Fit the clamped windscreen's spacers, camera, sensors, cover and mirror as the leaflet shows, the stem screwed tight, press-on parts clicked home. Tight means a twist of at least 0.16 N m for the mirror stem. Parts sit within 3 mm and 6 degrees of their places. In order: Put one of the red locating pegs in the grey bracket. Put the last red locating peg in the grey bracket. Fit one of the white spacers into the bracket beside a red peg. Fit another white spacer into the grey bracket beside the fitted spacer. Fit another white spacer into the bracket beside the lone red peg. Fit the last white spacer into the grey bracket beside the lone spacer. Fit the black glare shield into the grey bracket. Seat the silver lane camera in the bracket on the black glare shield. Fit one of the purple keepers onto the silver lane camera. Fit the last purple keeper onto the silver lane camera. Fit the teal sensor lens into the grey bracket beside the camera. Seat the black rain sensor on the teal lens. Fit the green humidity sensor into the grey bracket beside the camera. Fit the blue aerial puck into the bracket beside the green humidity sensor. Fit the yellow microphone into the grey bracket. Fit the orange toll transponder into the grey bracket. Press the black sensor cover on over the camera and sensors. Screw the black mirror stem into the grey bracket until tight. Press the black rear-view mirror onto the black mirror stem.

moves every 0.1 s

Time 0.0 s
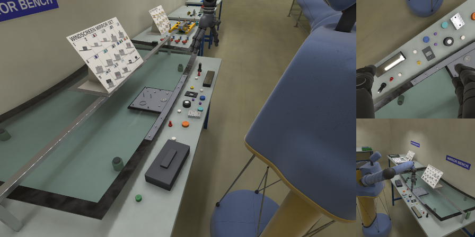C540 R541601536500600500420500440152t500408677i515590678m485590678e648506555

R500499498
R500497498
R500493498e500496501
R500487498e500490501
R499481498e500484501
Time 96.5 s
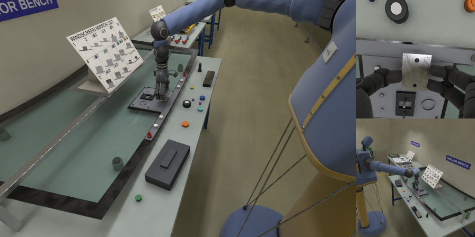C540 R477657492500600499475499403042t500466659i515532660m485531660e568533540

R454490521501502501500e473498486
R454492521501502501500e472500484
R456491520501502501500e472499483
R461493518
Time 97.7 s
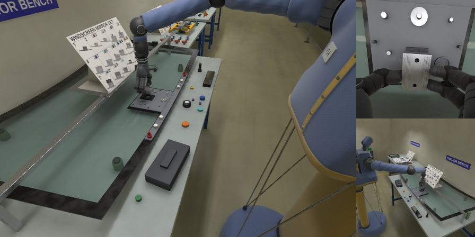C540 R452656505499600500472500404042t500466659i515532660m485531660e552532530

R501499498499499500500
R500500497497498499500
R500502497
R500503498499499499500
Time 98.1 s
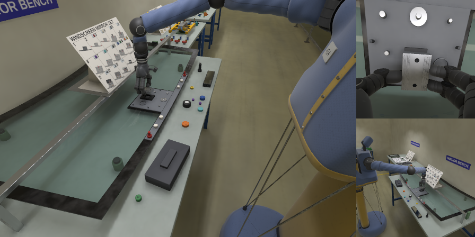C540 R451657504501600497474498404042t500466659i515532660m485531660e551533530

R501503499
R501503499
R501504499
R501504499
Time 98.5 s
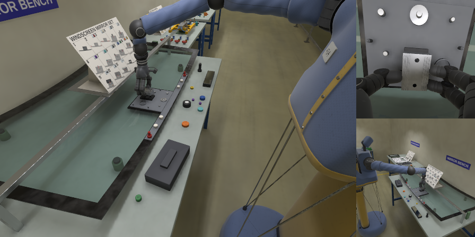C540 R451659504501600497474498403042t500466659i515532660m485531660e551534529

R501504498
R501504498
R501504499
R502504499
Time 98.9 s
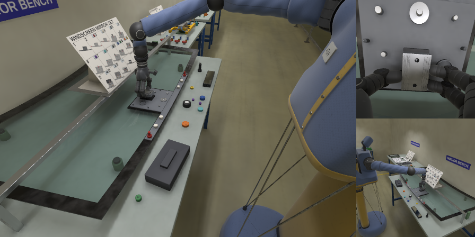C540 R451662504501600497474498403042t500466659i515532660m485531660e550536529

R501504499
R501504499
R501504499
R501503499
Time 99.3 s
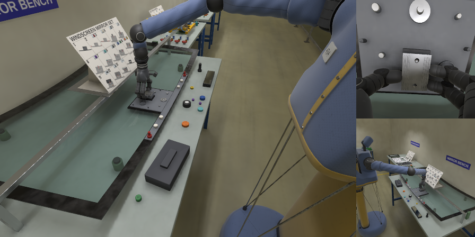C540 R451665504501600497474498403042t500466659i515532660m485531660e550537528

R501503499
R501503499
R501498499
hold
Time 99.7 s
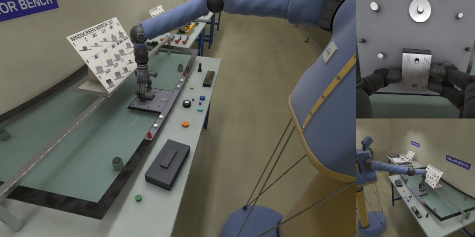C540 R451665504501600497474497403042t500466659i515532660m485531660e550538528

hold
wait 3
Rt500509497m500491497
Rt500504499i500496499m500496499
Rt500499500i500500501m500500501
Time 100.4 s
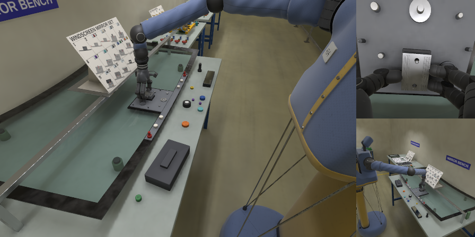C540 R451665504501600497474498403043t500466659i515532660m485531660e550538528

Rt500499500i500502500m500502500
Rt500498500i500503500m500503500
Rt500497502i500504502m500504501
Rt500497503i500504504m500505504
Ri500503503m500503503
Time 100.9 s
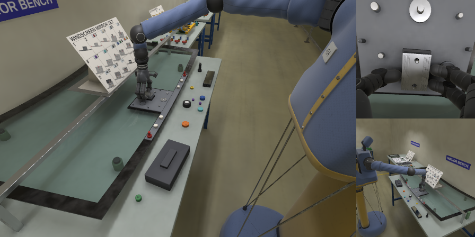C540 R451665504501600497474498403052t500462661i515536663m485536662e550538528

Rt500500501i500501501
R501493498501500500500
R501485498503500501500
R501481498503500501500
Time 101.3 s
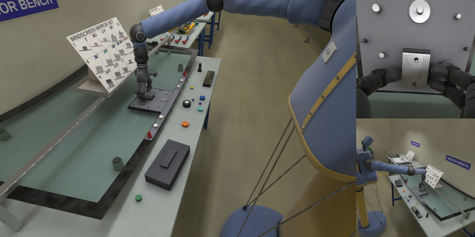C540 R451663504500600499474499403053t500462662i515537664m485537664e550537529

R501481498502500500500
R501486499
hold
hold
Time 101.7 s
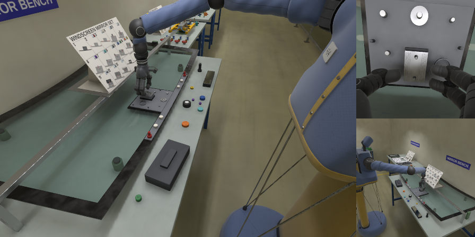C540 R451657504500600501474501403053t500462662i515537664m485537664e550534529

R502498499i500499499m500499499
R508494499500497500500t500510496i500491496m500491496
R516490500500494500500t500512496i500488496m500488496
R529493501500489500500i500489498
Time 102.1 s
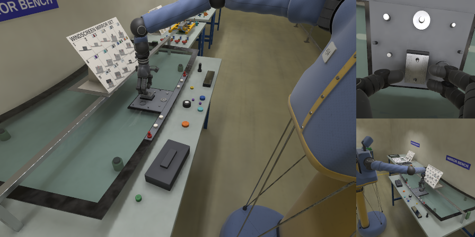C540 R454656504500600501478501402038t500469660i515530661m485530661e553533531

R540498502500485500500m500494499e527497519
R546504502500482500500t500502500i500495500m500495500e531498520
R547506502500482500500t500505499i500500499m500500499e533498519
R547507502499482499500t500508498i500498498m500498499
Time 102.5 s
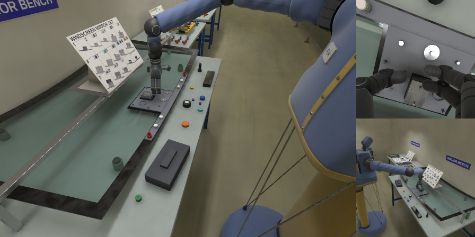C540 R472657506500600501502501400026t500475658i515523660m485523660e567531539

R548508503499482499500t500499500i500499500m500499500
R548509503500482500500t500501499i500495499m500495499
R548509503500481500500t500498501i500499501m500499501
R548509502500481499500t500503500i500499500m500499500
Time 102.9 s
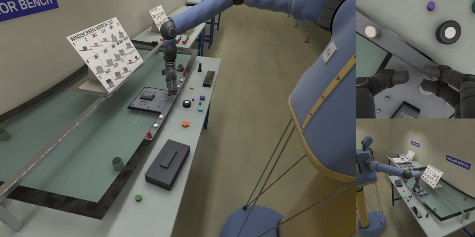C540 R492661507500600501529501404021t500477657i515521659m485521659e583532547

R548510502500482499500t500499501i500502501m500501501e535502512
R547511503500482500500e535500511
R546510503500482500500
R545511502500482499500
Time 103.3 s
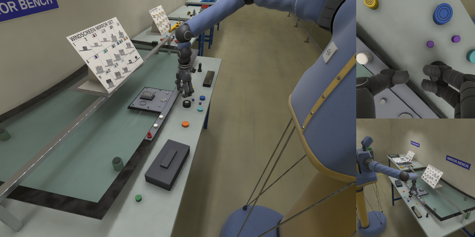C540 R512666509500600501553501415022t500477658i515522660m485521660e599532552

R542512502500484499500
R530512501499488500500
R518510500499492500500
R508506500500496500500
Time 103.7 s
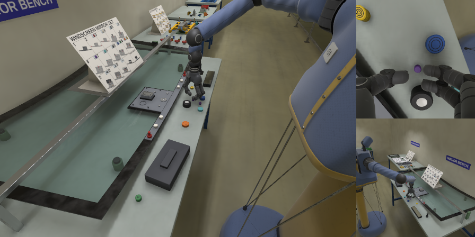C540 R525671510500600501568501427023t500477658i515522660m485522660e609534554

hold
R501499499
hold
hold
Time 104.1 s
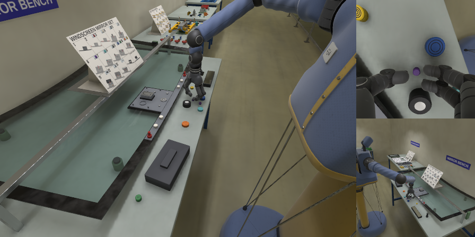C540 R525672510500600501569501428023t500477658i515522660m485522660e610535554

hold
R500499499
R499501500500500499500
R499503500499500499500
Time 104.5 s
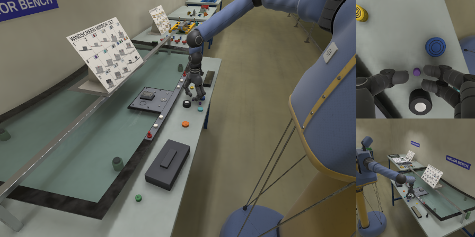C540 R525673510501600501569500428023t500477658i515522660m485522660e609535554

R499504500
R500504499
R501504499
R501504499
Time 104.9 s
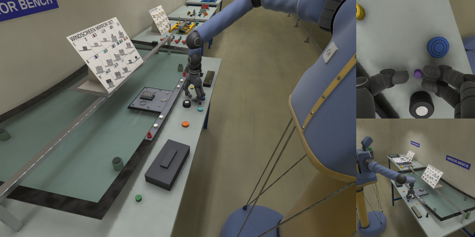C540 R525676510501600500569499428023t500477658i515522660m485522660e608536554

R501505499
R501505498
R501504499
R500501499
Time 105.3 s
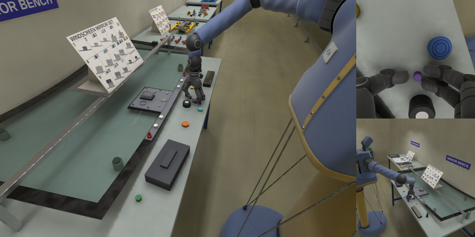C540 R525678510501600500569499428023t500477658i515522660m485522660e608537553

R501498499
hold
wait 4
Rt500502500i500498500m500498500
R500499499t500505500i500495500m500495500
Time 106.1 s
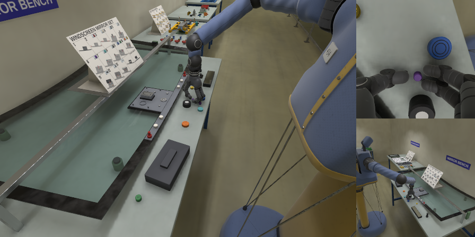C540 R525678510501600500569499428022t500477658i515522660m485521660e608537553

hold
Rt500504500i500495500m500495500
R501500499t500503500i500495500m500495500
Ri500495500m500495500
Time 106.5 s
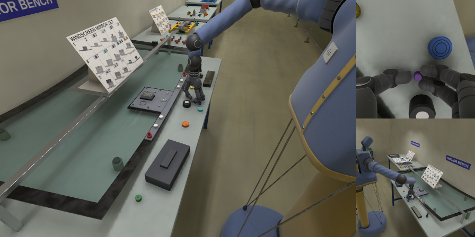C540 R525678510501600500569499428011t500482658i515516660m485515660e608537553

Rt500503500i500495500m500495500
Rt500503500i500495500m500495500
Rt500500501i500495500m500495500
Rt500499500i500500499m500500499
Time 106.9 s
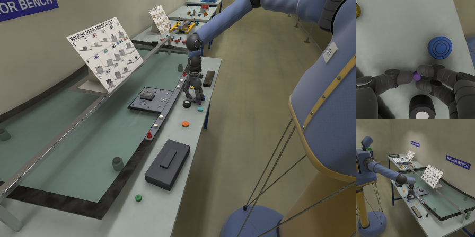C540 R525678510501600500569499428004t500484658i515511660m485510660e608537553

Rt500502499i500500499m500500499
Ri500500499
Rt500503499i500498500m500498500
hold
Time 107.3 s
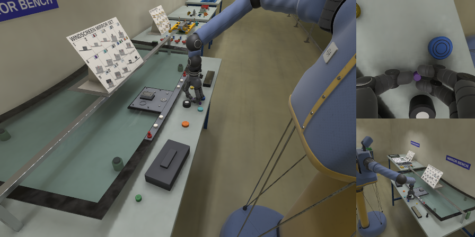C540 R525678510501600500569499428004t500485658i515512659m485511659e608537553

hold
hold
R498490498
R493480498501500501500
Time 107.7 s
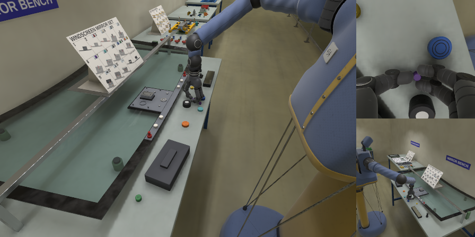C540 R525677510501600500569499428003t500485658i515511660m485510660e608537553

R479473496
R467473494
R456476493e461492491
R452480493e457493489
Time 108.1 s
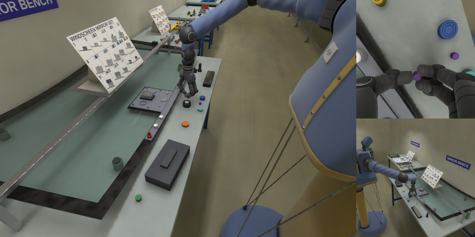C540 R512667509500600500569500428003t500485658i515511660m485510660e599533552

R450483493e455494488
R451485493
R450485493
R449486492
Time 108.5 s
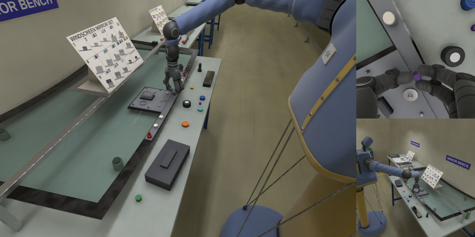C540 R490661506500600500569500428003t500485658i515511660m485510660e581531546

R449489493
R450489492i500497499m500498499e457498480
R452491493e458495479
R455493493
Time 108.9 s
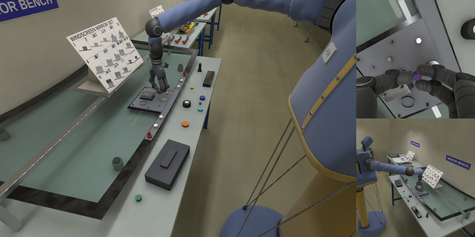C540 R469657504501600500569500428003t500485658i515511660m485510660e563529537

R467499495
R480502496
R492502498500499501500
hold
